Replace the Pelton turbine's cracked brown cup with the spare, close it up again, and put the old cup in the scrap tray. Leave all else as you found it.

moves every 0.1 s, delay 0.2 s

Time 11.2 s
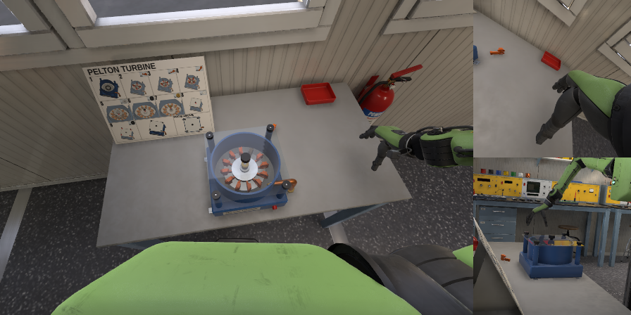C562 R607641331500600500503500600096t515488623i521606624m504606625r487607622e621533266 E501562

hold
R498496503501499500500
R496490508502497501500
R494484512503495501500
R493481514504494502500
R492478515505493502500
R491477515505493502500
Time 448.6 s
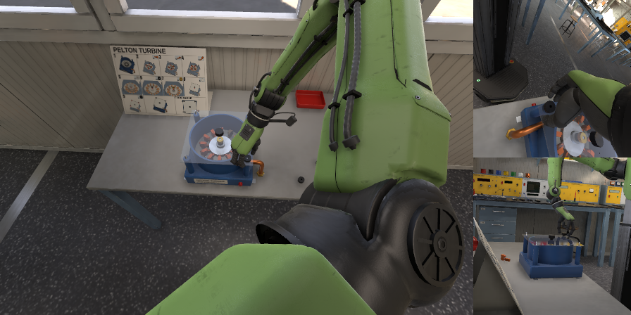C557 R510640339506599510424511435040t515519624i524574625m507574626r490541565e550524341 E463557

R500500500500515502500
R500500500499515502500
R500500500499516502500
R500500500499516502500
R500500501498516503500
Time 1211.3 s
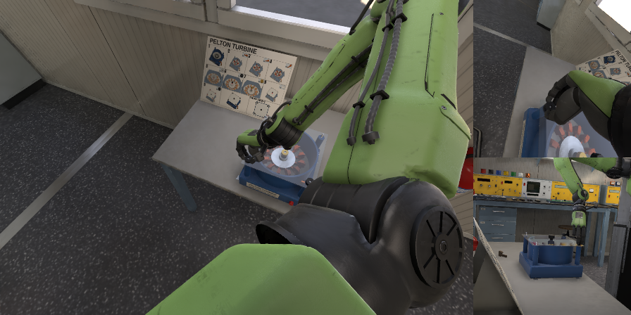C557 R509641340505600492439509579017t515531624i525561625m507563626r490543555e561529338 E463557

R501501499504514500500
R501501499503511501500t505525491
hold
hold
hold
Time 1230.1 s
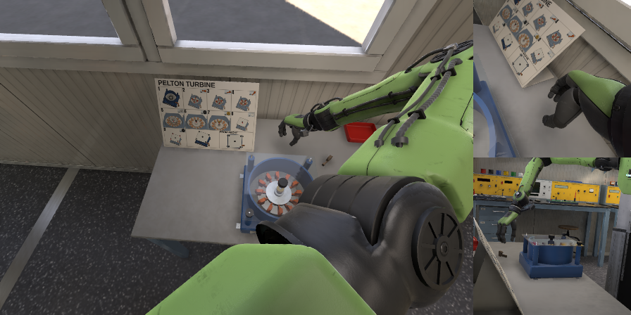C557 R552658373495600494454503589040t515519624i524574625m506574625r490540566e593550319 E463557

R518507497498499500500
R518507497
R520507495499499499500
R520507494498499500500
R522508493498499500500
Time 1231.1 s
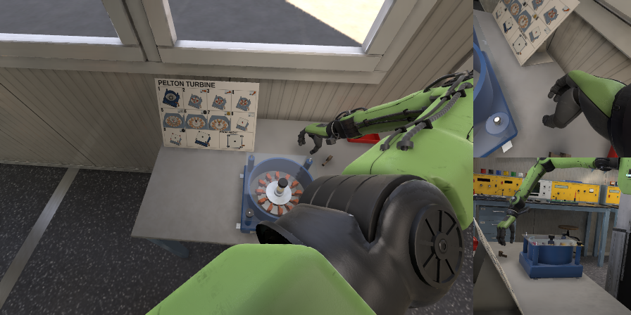C557 R573666367495599488451508587040t515519624i524574625m506574625r490540566e599557310 E463557

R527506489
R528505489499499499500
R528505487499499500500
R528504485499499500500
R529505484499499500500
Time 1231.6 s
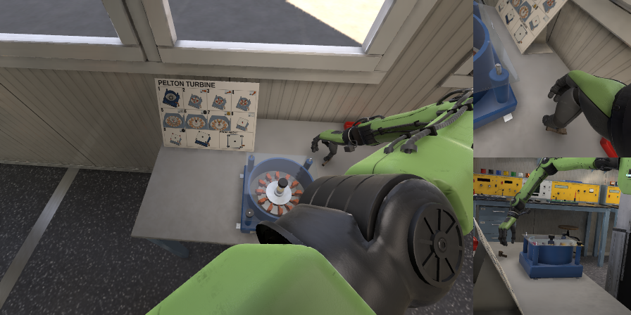C557 R588669361496599486449510585040t515519624i524574625m506574625r490540566e602561305 E463557

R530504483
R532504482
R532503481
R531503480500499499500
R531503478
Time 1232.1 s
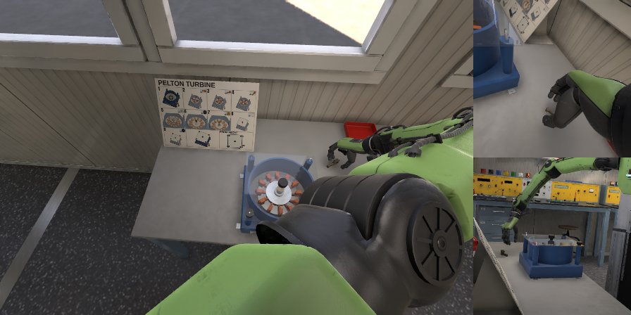C557 R604671352496599485448511585040t515519624i524574625m506574625r490540566e605565298 E463557

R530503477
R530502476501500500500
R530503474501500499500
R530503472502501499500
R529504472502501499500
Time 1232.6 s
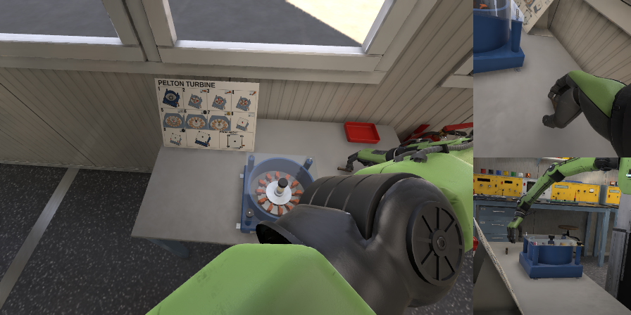C557 R620673340496599486448510585040t515519624i524574625m506574625r490540566e607570290 E463557

R527504471503501499500
R525505470503501499500
R523507469504502499500
R519511469504503499500
R514513470504503499500
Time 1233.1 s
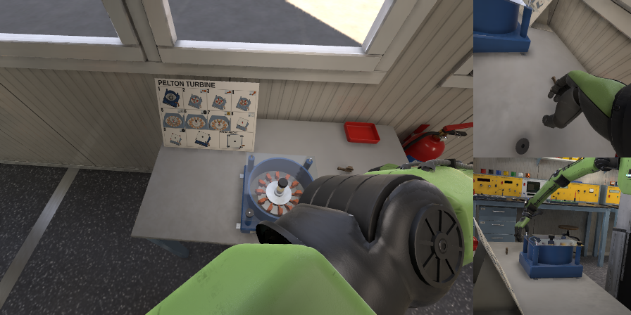C557 R635675325498600491449507586040t515519624i524574625m506574625r490540566e608578280 E463557

R509514475504502499500
R504514480504502499500
R501511487502502499500
R500508492501501499500
R499504496
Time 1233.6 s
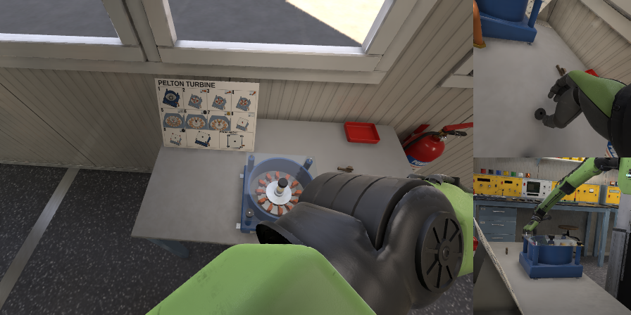C557 R640682312499600499454501589040t515519624i524574625m506574625r490540566e605588272 E463557

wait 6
R500500501
hold
hold
hold
R500502500
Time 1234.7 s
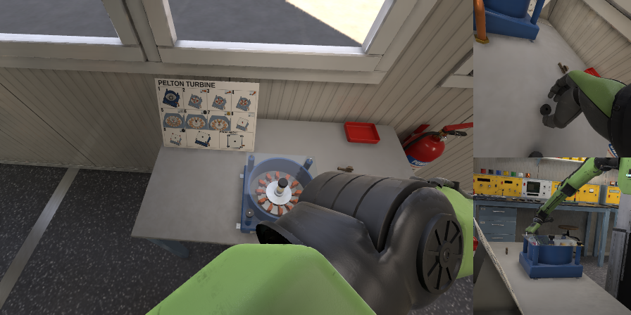C557 R640684311500600499454501589040t515519624i524574625m506574625r490540566e604588272 E463557

R500508500e499509500
R500513500e499514500
R500513500e499514500
R500508500
hold
hold
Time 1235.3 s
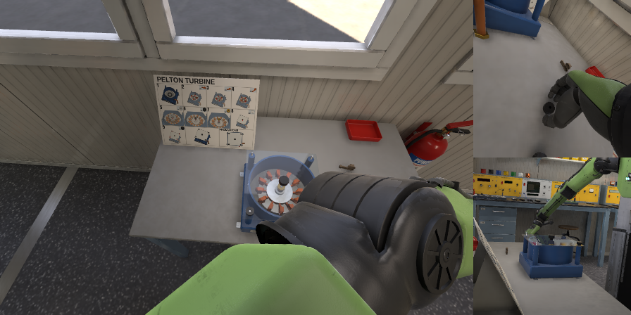C557 R640684311500600499454501589040t515519624i524574625m506574625r490540566e604588272 E463557

hold
hold
Rt500504500i500496500m500495500
hold
Rt500504500i500496500m500495500
Rt500504500i500496500m500495500
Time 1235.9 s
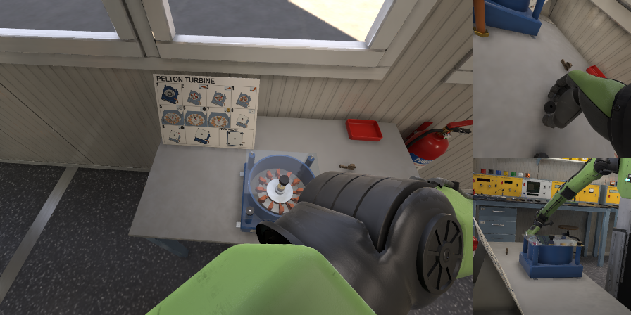C557 R640684311500600499454501589036t515521624i524572625m506572625r490540566e604588272 E463557

Ri500496500m500495500
Rt500503500i500496500m500495500
Rt500504500i500496500m500495500
Rt500504500i500496500m500495500
Rt500501500i500496500m500497500
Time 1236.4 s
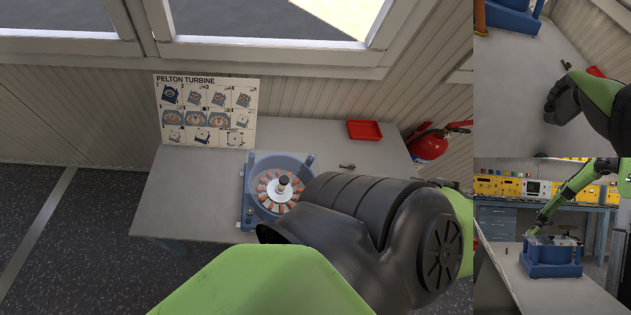C557 R640684311500600499454501589024t515526624i524566625m506564625r490540566e604588272 E463557

Rt500499500i500496500m500500499
Ri500495500
Ri500495500
Rt501508498i499498499m500496499
Rt501515497i499497498m500494498r500500497
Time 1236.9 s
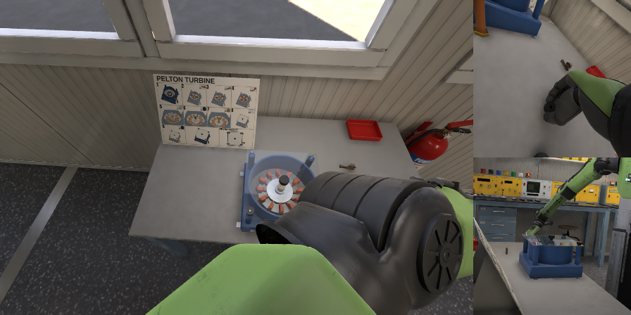C557 R640684311500600499454501589022t515525625i524561626m506563625r490540566e604588272 E463557

Rm500494498
R500498500t501515496i499493497m500493497r500500497
R500493500r500500497e499495500
R500487500i498493498e499489500
R500485500r500500497e499486500
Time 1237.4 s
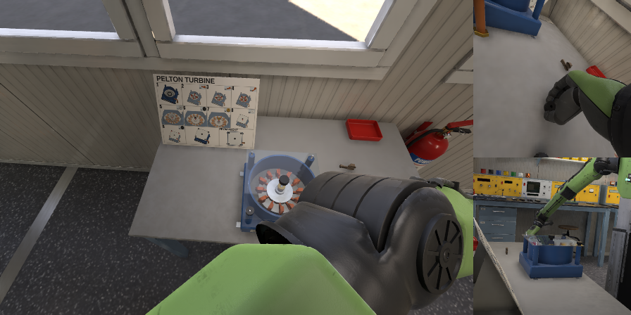C557 R640683311500600499454501589018t515528624i524561625m506561625r490540563e604588272 E463557

R500490499
Rr500501497
hold
hold
Rr500501498
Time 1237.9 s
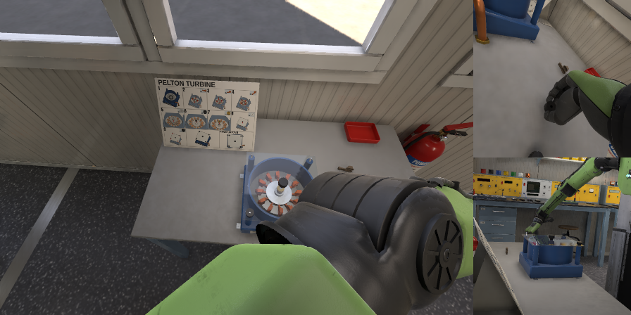C557 R640683311500600499454501589018t515528624i524561625m506561625r490541558e605588272 E463557

R499499500
R499497502
R499494505500498499500
R496492510499495499500
R492492515499493500500
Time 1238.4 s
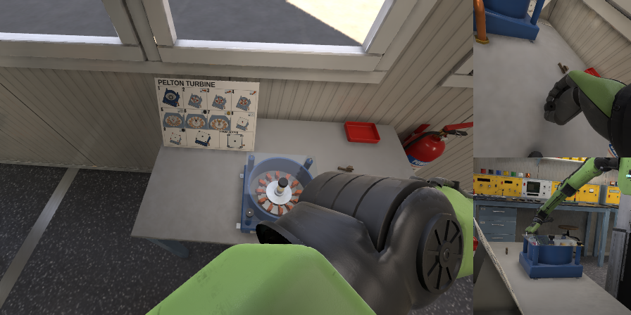C557 R640683311500600499454501589018t515528624i524561625m506561625r490542556e605587272 E463557

R486491521499492500500
R481491526499491500500
R477491528499490501500
R474492529499491501500
R472492528499491502500
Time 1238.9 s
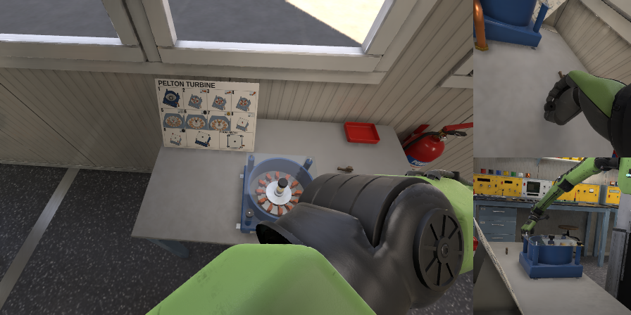C557 R633679321501600497442503581018t515528624i524561625m506561625r490542556e607579279 E463557

R471493527500492502500
R470493526501493502500
R469493525501493502500
R468493524501493502500
R468493523500493502500
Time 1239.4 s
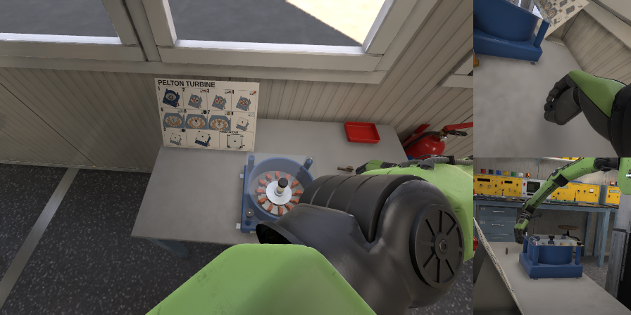C557 R618675336498600497430501571018t515528624i524561625m506561625r490542556e607573287 E463557

R468492523500494502500
R467492522501494502500
R467491520501494502500
R466490519501494502500
R466490518501495502500
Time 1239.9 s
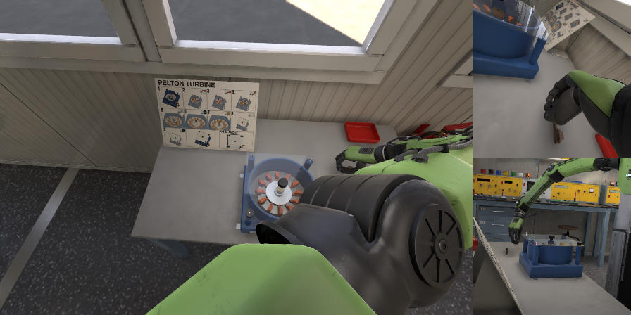C557 R601671348495600497422498562018t515528624i524561625m506561625r490542556e605567296 E463557

R465491517502495502500
R465490516502495502500
R466489515501495502500
R466488514501495502500
R466488513501495502500
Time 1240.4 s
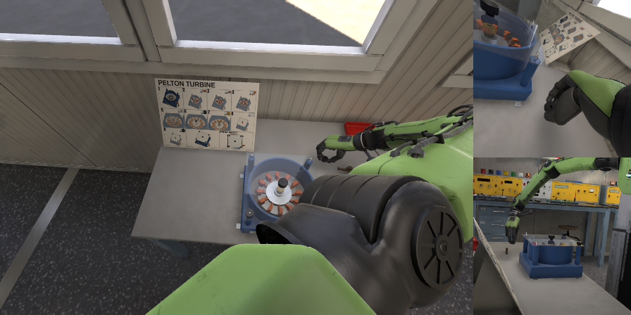C557 R583666357492600499416494554018t515528624i524561625m506561625r490542556e602563304 E463557

R466488512501496502500
R468487511501496501500
R469487510502495501500
R468487508502495501500
R468486507501496501500m499492497r500501500
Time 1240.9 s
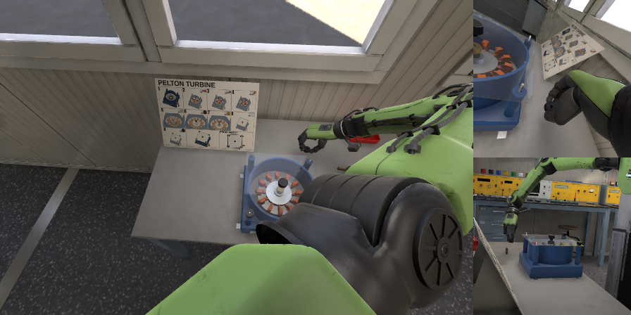C557 R567660363490599500413491548018t515528624i524561625m506561625r490542556e600559310 E463557

R468485506501496501500
R468486505501496501500
R469486504501496501500
R470486502501496500500
R471487501501496500500
